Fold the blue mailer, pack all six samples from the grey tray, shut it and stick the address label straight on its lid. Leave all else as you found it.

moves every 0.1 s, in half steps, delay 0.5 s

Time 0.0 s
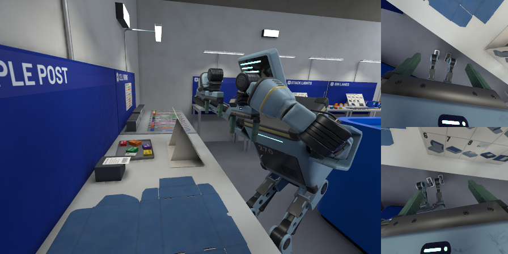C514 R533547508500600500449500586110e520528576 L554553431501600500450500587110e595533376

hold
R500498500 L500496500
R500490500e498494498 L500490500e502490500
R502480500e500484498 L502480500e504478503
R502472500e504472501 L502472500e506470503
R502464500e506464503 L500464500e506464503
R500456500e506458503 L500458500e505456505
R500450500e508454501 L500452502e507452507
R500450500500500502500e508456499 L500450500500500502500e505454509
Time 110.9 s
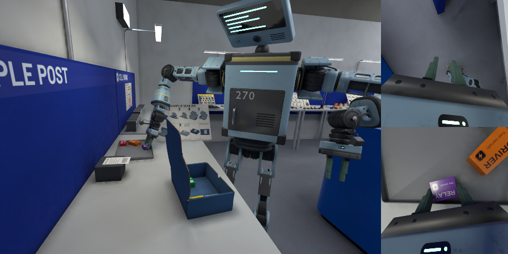C514 R430607539467593483454500589055e466486581 L632581399489597476409500541030e709502424

R580492396500504500500
R582496398500504500500
R582496398500504500500
R582496398
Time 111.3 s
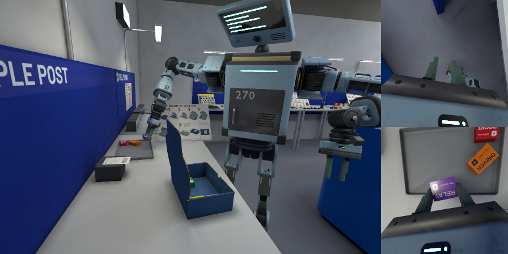C514 R437590532466593483456500590055e470477584 L633581399489597476409500541030e709502424

R580496396500504500500
R580496396
R580496396501504499500
R575496393500504500500e482568364
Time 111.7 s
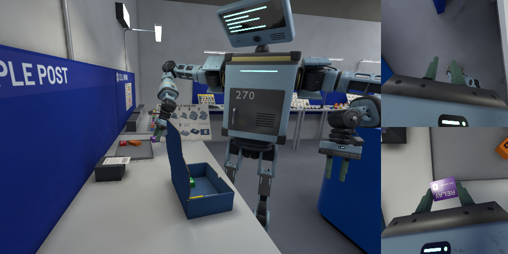C514 R452588512466593484458500591055e464485578 L632581399489597476409500541030e709502424

R569498390500504500500
R561498385
R554498380499504499500
R548500378
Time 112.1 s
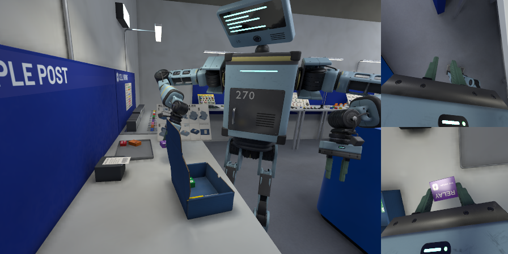C514 R470587490465593485460500592055e454501558 L632581399489597476409500541030e709502424

R545500377500504500500e540524377
R545498377e547516382
R545498377497502500500e555514390
R544500379497504500500e562512397
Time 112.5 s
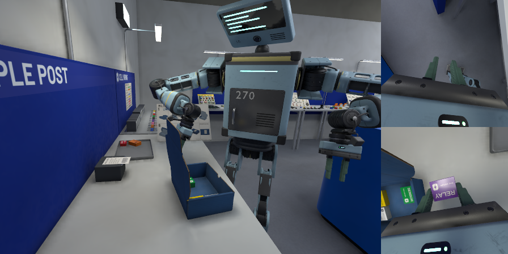C514 R485586466465593487463499593055e453514528 L632581399489597476409500541030e709502424

R541498387e566506407
R526498430
R509500477
R497500500500500500500
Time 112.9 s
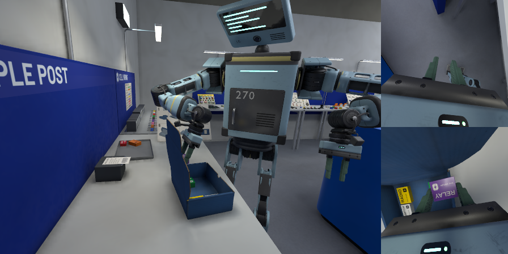C514 R497586436465593488466499594055e465522495 L632581399489597476409500541030e709502424

hold
hold
R501538501
R500574503
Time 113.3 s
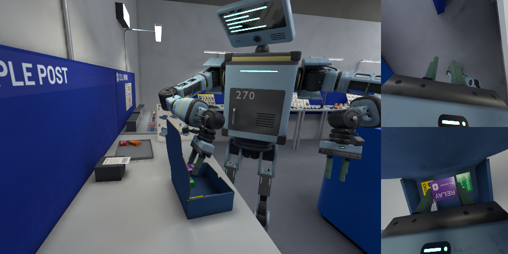C514 R504586417464593488468500595055e474522482 L633581399489597476409500541030e709502424

R501586504
R499576501
R500562500e514522500
R500544500
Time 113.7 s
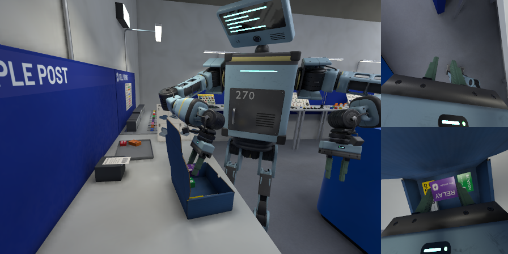C514 R504587417464593488468500595055e475524482 L632581399489597476409500541030e709502424

R500528500
R501520501500500500515
R500510500500500500509
R500504500
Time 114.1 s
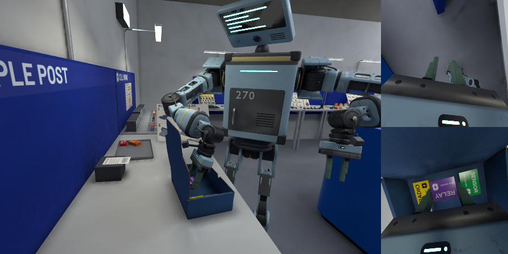C514 R504604418464593489468499595055e479531483 L632581399489597476409500541030e709502424

hold
hold
hold
hold
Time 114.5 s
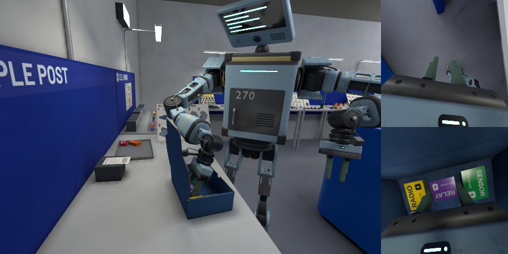C514 R504610418464593488468500595066e480533483 L632581399489597476409500541030e709502424

R500470500
R500436500
R500402500e473454498
R497386508500502500508e467446501
R485402542499508499500e454456528
R471440585500514497500e444474560
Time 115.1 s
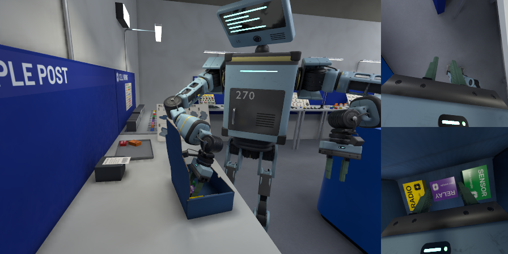C514 R504610418465593489468499595064e480532483 L633581399489597476409500541030e709502424

R459472613501516496500e440486584
R456492627501518496500e441490600
R455502631500520497500e448490610
R453502630501520499500e455482617
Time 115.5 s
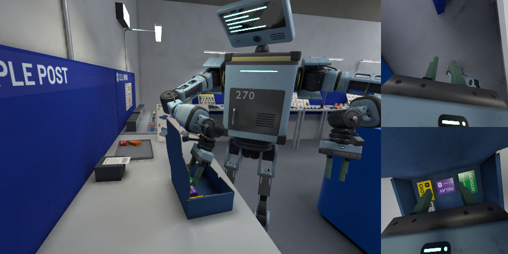C514 R504588419464593488469501595072e472523485 L633581399489597476409500541030e709502424

R450502630503518497500e463474623
R448506629501516496500e470464630
R439508624500516497500
R429508617500518497500
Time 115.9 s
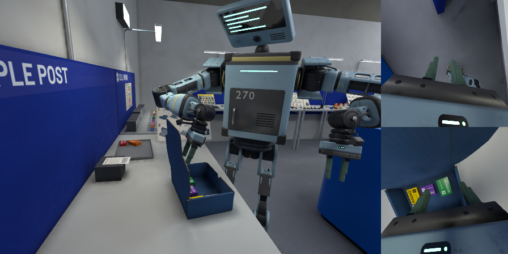C514 R496583440466593491479501598072e462520500 L632582399489597476409500541030e709502424

R422510609501520496500
R414512604501522496500
R410512599500522497500
R408512598500520497500
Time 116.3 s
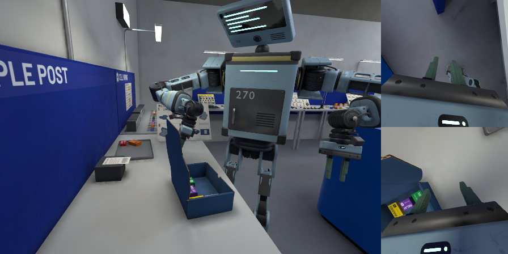C514 R485583468467594496492501600072e453515527 L632581399489597476409500541030e709502424

R408512598500518497500
R407512599500518497500
R408514598499518496500e532458556
R407514596499518496500
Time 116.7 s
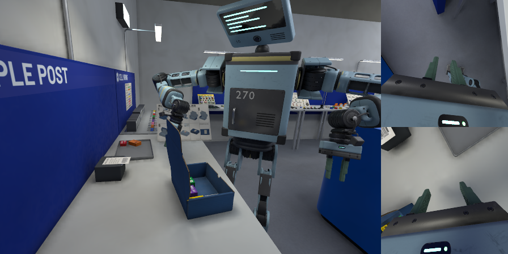C514 R466586495469595502509501600072e455498560 L632581399489597476409500541030e709502424

R407512596500520497500
R408512598501518499500
R408512598499518499500
R408512598499518499500
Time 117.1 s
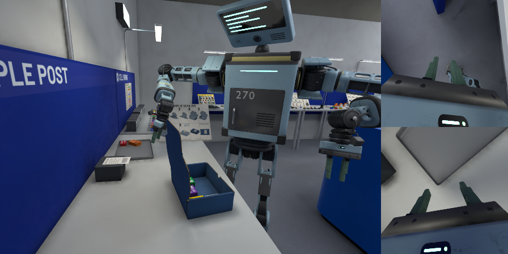C514 R446588516472596506523501597072e462486575 L633581399489597476409500541030e709502424

R408512598500518497500e497508497
R414512589500516497500e493520493
R447506555500510500500
R483500517
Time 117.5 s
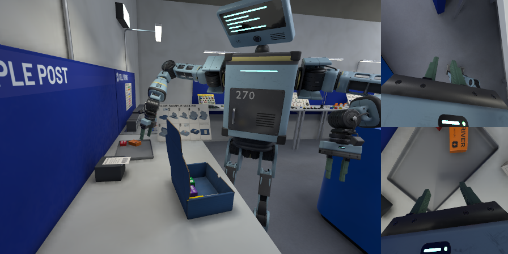C514 R426592537476597509536500593072e465482579 L633581399489597476409500541030e709502424

R500498500
hold
R500506500
R501528501500502500500
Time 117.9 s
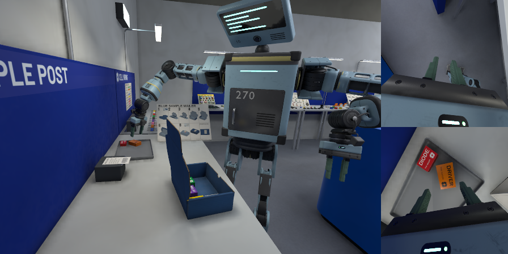C514 R407594557479597512548500588072e464484578 L632581399489597476409500541030e709502424

R503550500500504500500
R501558499
R500556500
R500544500
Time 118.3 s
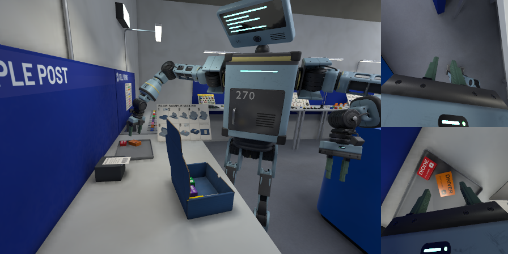C514 R406594558479597512548500587072e464484578 L633581399489597476409500541030e709502424

R500530500
R500514500
R500504500
hold
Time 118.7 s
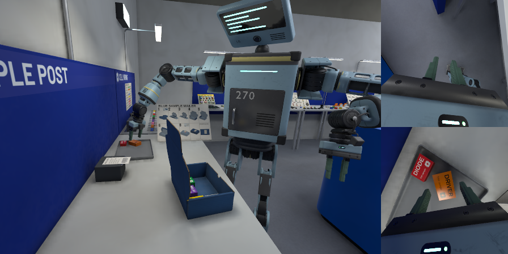C514 R407605558479597512550500587072e460491572 L632581399489597476409500541030e709502424

R500500500500500500496
hold
R500500500500500500496
hold
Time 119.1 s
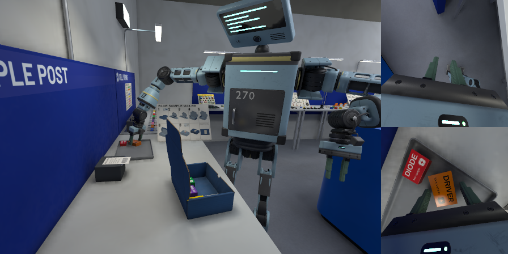C514 R407610558479597512550500587072e459493570 L632581399489597476409500541030e709502424

R500500500500500500496
hold
R500500500500500500496
hold
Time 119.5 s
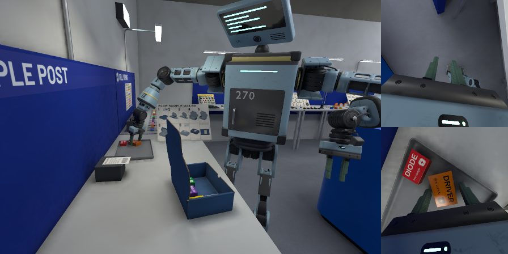C514 R407610558479597512550500587068e459493570 L632581399489597476409500541030e709502424

R500500500500500500496
hold
R500500500500500500496
hold
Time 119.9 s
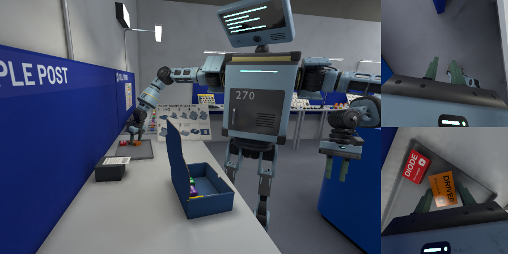C514 R407610558479597512550500587059e459493570 L632581399489597476409500541030e709502424

R500500500500500500496
hold
hold
hold
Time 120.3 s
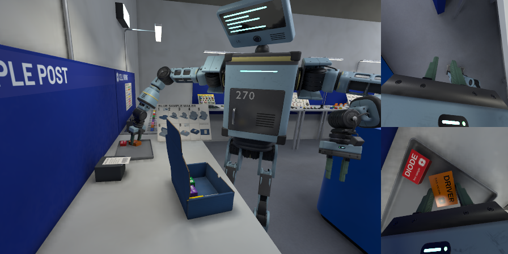C514 R407610558479597512550500587050e459493570 L632581399489597476409500541030e709502424

R500480500
R503456500
R510420493
R523398480
R549418450501492499500e533454543
R576456417500482497500e520474523
R589482402499480499500e506492506
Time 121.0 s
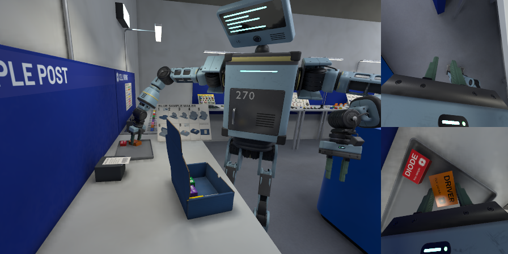C514 R406607558479597512550500587049e460490572 L632581399489597476409500541030e709502424

R593494401500482500500e496504496
R595498399500482500500e489516489
R593498401499482499500
R593498401500482497500
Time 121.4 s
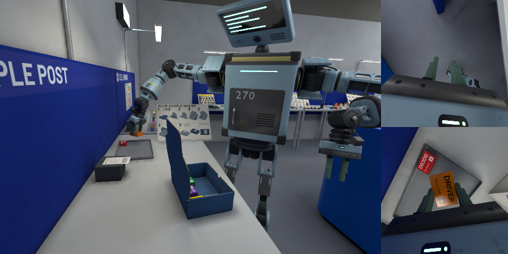C514 R414590550478597512546500589049e466481581 L633581399489597476409500541030e709502424

R593498401501482499500
R593498401500480500500
R593498401500480500500
R592498402500482500500
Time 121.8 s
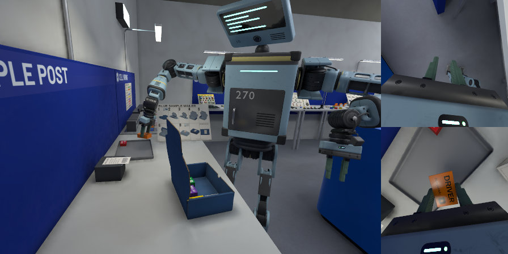C514 R434588529477597508533500594049e464483578 L632581399489597476409500541030e709502424

R592498402500482500500
R593496401500480500500
R592496399500480500500e484566387
R587498398500482500500
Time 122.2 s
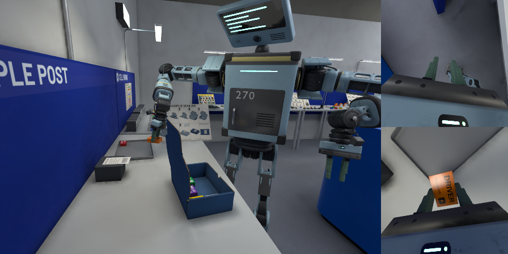C514 R455587507476597505519500598049e457493567 L632581399489597476409500541030e709502424

R583498393500482500500
R580500391500482497500
R575500388499484499500
R575500388500484500500e540532372
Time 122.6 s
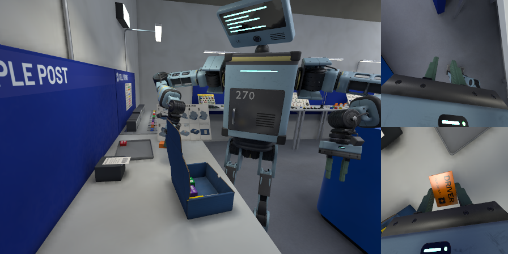C514 R475586486475597501505500600049e452508545 L632581399489597476409500541030e709502424

R575498388500482500500e548522375
R573498386499480501500e558518385
R573500386499482499500e565514392
R573498386499482499500e571508398
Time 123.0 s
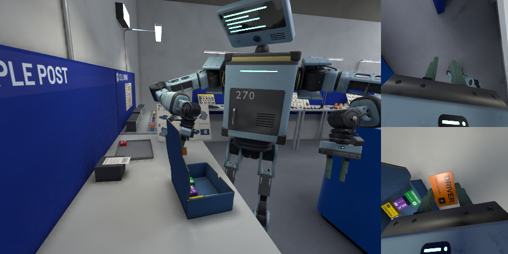C514 R493586462476597498491500600049e456520517 L632581399489597476409500541030e709502424

R569500396500482500500e572504410
R542498434497488500500
R514498478497496500500
hold
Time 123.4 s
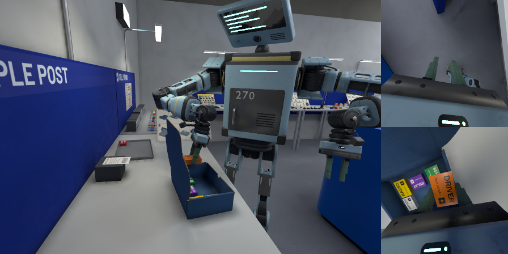C514 R509586438476597495478499598049e469524491 L632581399489597476409500541030e709502424

hold
hold
hold
R497538500
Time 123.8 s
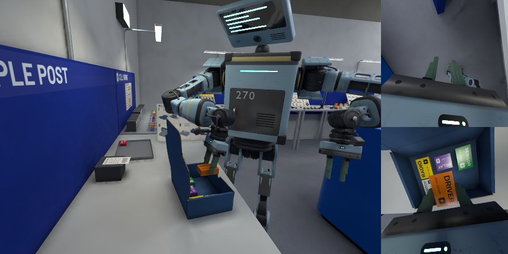C514 R521586420477597493469499595049e479525479 L633581399489597476409500541030e709502424

R496574501
R497586503
R499576499e517528503
R500560500
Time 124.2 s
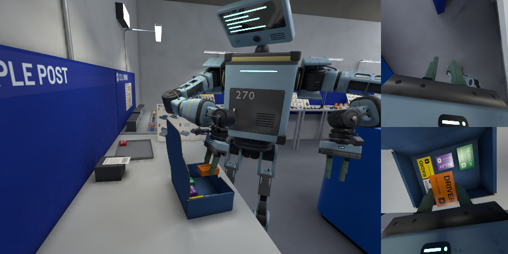C514 R521586420477597492468500595049e479525479 L632581399489597476409500541030e709502424

R500544500
R500530500
R500522500500500500514
R500510500500500500509
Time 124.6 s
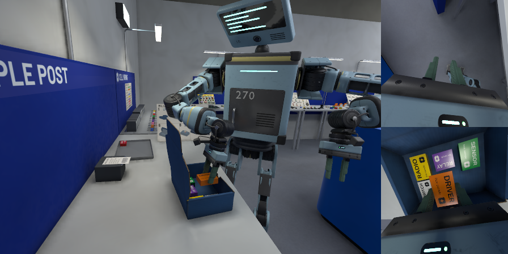C514 R521601420477597493469500595049e482532480 L632581399489597476409500541030e709502424

hold
hold
hold
hold
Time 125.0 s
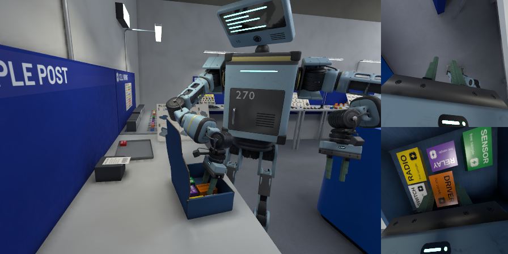C514 R521610420477597493469500595051e484535480 L632581399489597476409500541030e709502424

R500470500
R500436500
R500402500e475454491
R497386508500500500510
R474402539
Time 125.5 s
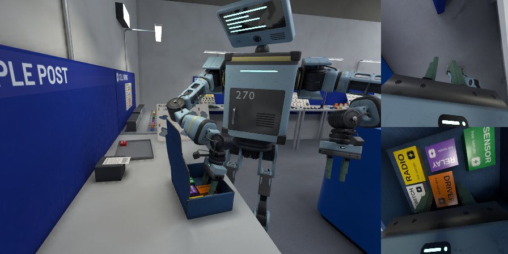C514 R521611420477597493469500595058e484535480 L632581399489597476409500541030e709502424

R450438577
R432472602503502500500
R425492612e428478604
R424500616e432474617
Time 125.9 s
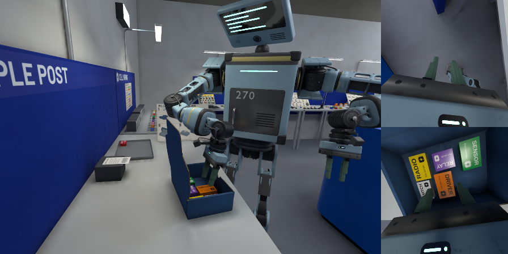C514 R520591421477597492468501595061e479527480 L632581399489597476409500541030e709502424

R425500615e442470627
R424502616e455466634
R422502615500502500500e466456640
R418506611e479448641
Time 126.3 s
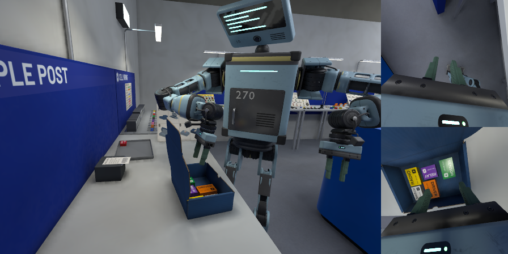C514 R507583440477597492469500595068e464522498 L632581399489597476409500541030e709502424

R414506604
R408506598
R403510595501502501500
R397512589
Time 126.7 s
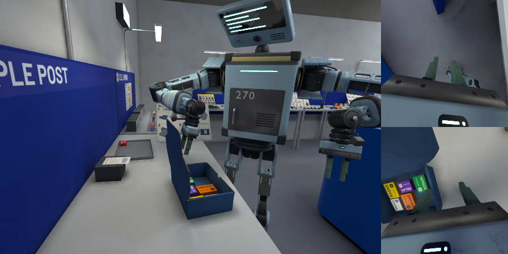C514 R492583462477597492469500595068e455516519 L632581399489597476409500541030e709502424

R394512586500502500500
R394512586
R396512588
R396510588e529466550
